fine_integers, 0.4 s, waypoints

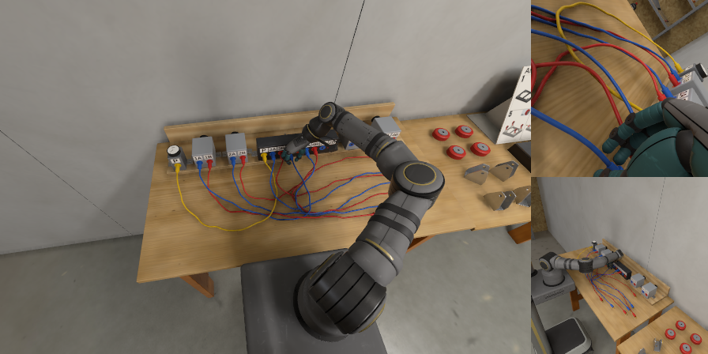R 523 -30 903, 11 0 -99, -10 99 -1, 15, tips 14 25 105, 21 53 105, 6 53 105. Base. Head -9 55. Camera 11 147 1553, 57 -9 -82, -15 -99 0
52303,-2991,90334,-1558,30254,-121,1474,1420,2528,10459,2138,5252,10522,551,5273,10502,0,0,0,-1507,9584

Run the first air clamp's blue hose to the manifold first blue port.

52260,-2933,90313,-2568,30138,-156,1654,1336,2465,10459,2037,5428,10521,550,5404,10498,-23,22,1,-1497,9581
